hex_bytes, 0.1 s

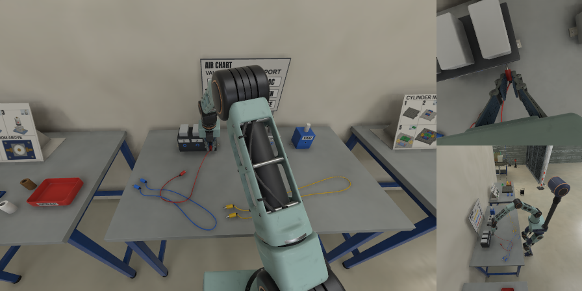R -41 617 651, 0 97 23, 100 0 4, 14. Base. Head -2 43. Camera 686, 0 68 73, 100 0 0

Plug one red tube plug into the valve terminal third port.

81E7FA800800800800FF6800800800800800
